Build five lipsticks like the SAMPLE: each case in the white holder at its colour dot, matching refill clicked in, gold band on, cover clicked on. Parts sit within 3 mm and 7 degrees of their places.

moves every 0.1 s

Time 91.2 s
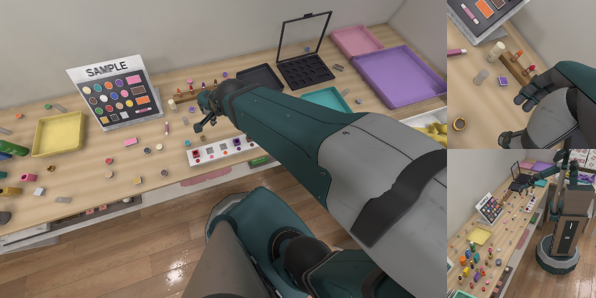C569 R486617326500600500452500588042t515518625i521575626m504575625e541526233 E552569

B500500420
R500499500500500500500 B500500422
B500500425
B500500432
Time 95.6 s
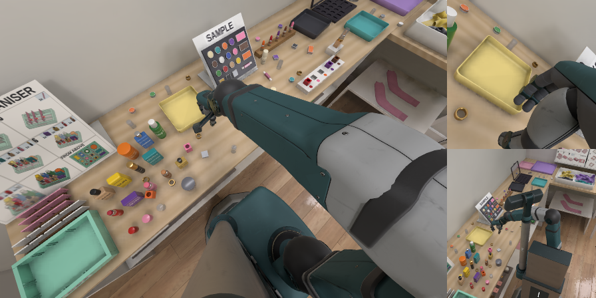C569 R485617326500600500452500588042t515518625i521575626m504575625e543526235 E552569

B457500500
B462500500
B467500500
B472500500
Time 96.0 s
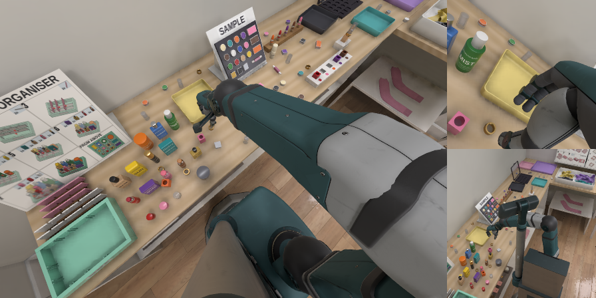C569 R485617326500600500452500588042t515518625i521575626m504575625e541526233 E552569

B477500501
B483500500
B488500500
hold
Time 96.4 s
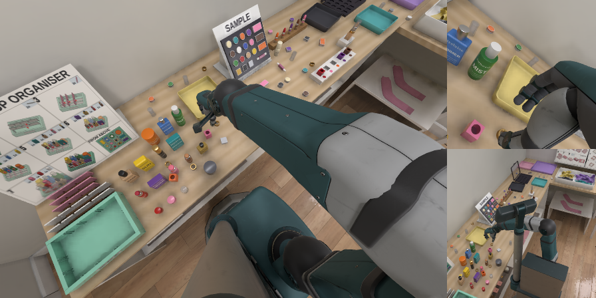C569 R485617326500600500452500588042t515518625i521575626m504575625e542526233 E552569

hold
hold
hold
hold
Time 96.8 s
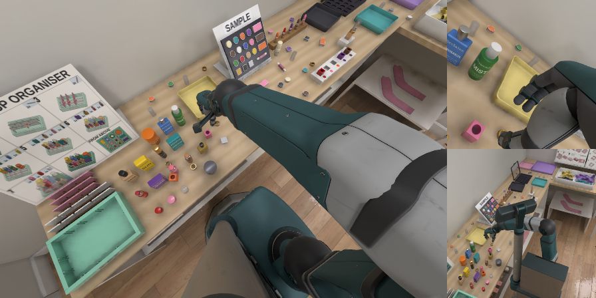C569 R485617326500600500452500588042t515518625i521575626m504575625e541526233 E552569

hold
hold
R499504499
R499508499
R498513499500500500500
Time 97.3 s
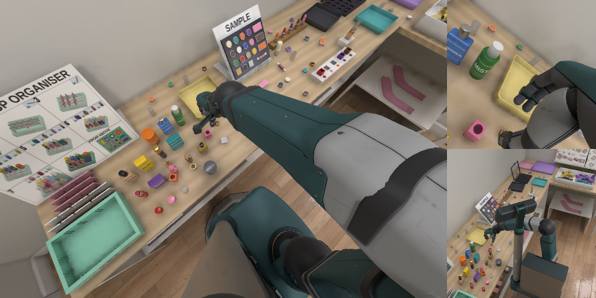C569 R485618326499600499452500588042t515518625i521575626m504575625e541526234 E552569

R496517498500499500500
R494522497
R494525496500499501500
R494528497
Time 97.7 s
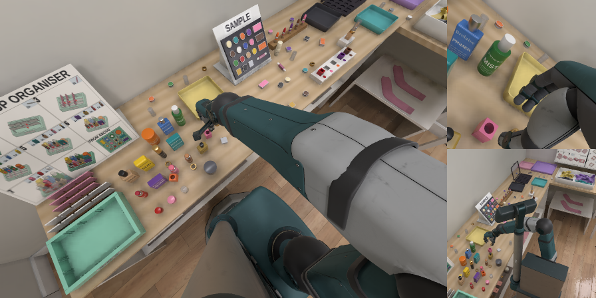C569 R483627325499600499451500587042t515518625i521575626m504575625e538527237 E552569

R495529498
R497527498
R498523498
R499517499
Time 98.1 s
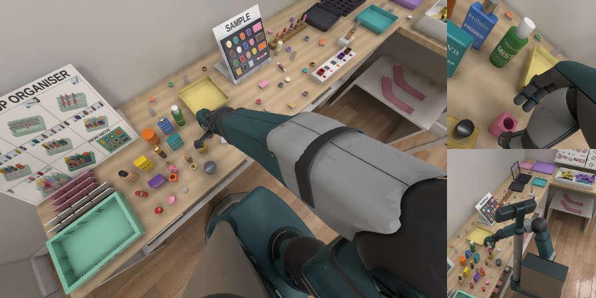C569 R481638324498600499451500587042t515518625i521575626m504575625e535529243 E552569

R500514500
R501509500
R501505499
hold
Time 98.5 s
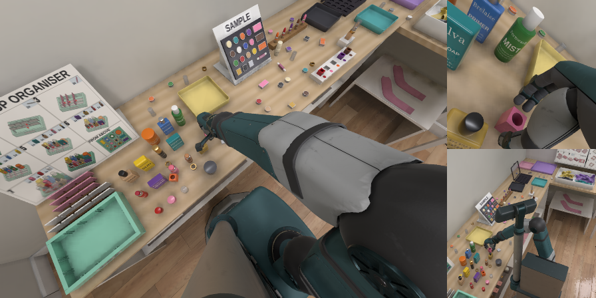C569 R482642324498600499451500587042t515518625i521575626m504575625e533530246 E552569

hold
R500500500
hold
Rt500505500i500493500m500496501
hold
Rt500505500i500493500m500495500
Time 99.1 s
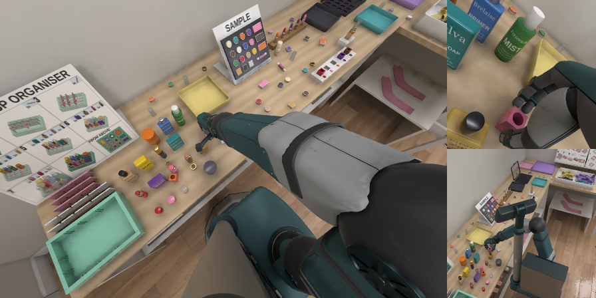C569 R482643324498600499451500587033t515522625i521569626m504572626e533530246 E552569

Rt500505500i500493500m500494500
Rt500504500i500493500m500494500
Rt500505500i500493500m500494500
Rt500505500i500493500m500494500
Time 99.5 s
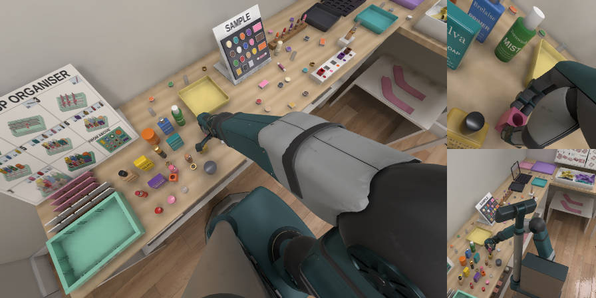C569 R482643324498600499451500587023t515526625i522563626m504565626e533530246 E552569

Rt500500499i500498499m500494499
Rm500494500
Rt500509498i499493498m500499499
Rt501516497i499489498m500499499
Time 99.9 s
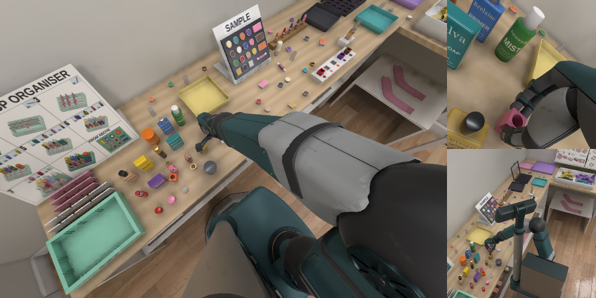C569 R482643324498600499451500587021t515525624i521561626m504562626e533530246 E552569

Rt501521495i499487496m500497497
hold
Rt502518495i499486495m500495498
hold
R500499500
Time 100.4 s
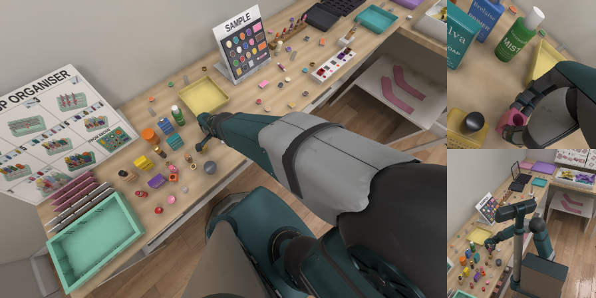C569 R482643324498600499451500587020t514527624i521561626m504563625e533530246 E552569

R500497500
R500493500
R500488500
R500484499
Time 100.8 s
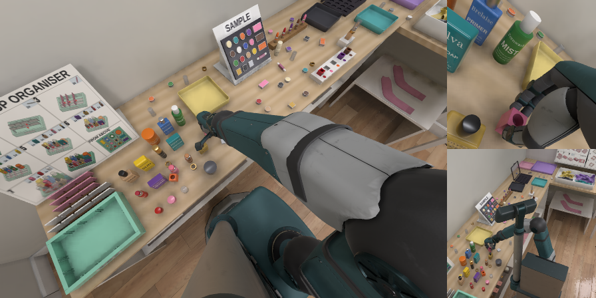C569 R482640324498600499451500587020t514527624i521561626m504563625e534529244 E552569

R499478498500499500500
R498474496
R499477489500498500500
R501483480500498500500
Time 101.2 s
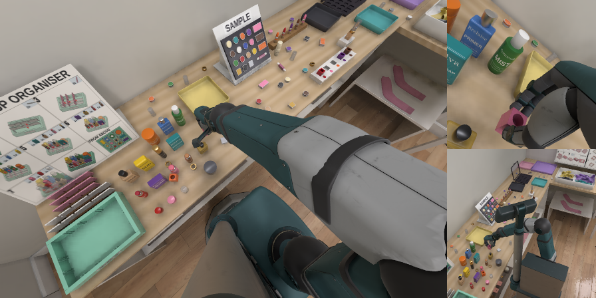C569 R481630322498600499449500586020t514527624i521561626m504563625e538527238 E552569

R502490473500497500500
R503496470500497500500
R503499470499497500500
R502499473499497500500
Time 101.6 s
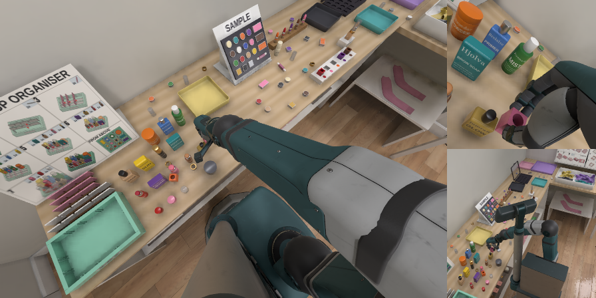C569 R482628310498600500446499584020t514527624i521561626m504563625e543525228 E552569

R502499478500497500500
R502500482500497500500t504518495
R502499487
R501499491
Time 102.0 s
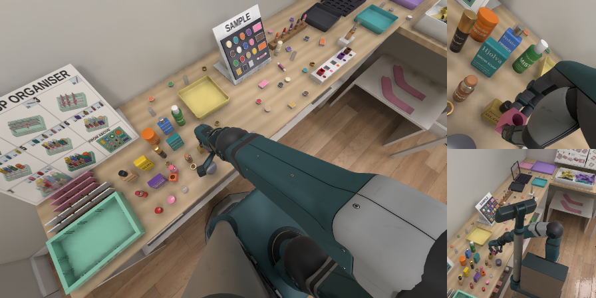C569 R483627303498600500443499582020t515527624i521561626m504562625e547525223 E552569

hold
hold
hold
B501500500
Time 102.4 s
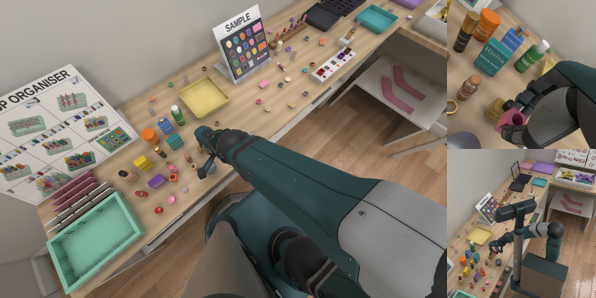C569 R484627301498600499443499582020t516527624i521561626m504562625e547525222 E552569

B505500500
B512500500
B518500500
B524500500
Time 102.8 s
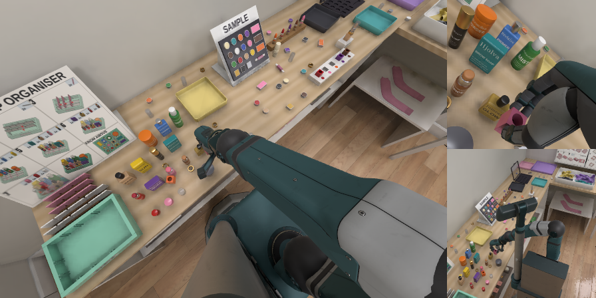C569 R484627302498600499443500582020t516527624i521561626m504562625e547525222 E552569

B530500500
B537500500
B542500500
B547500501
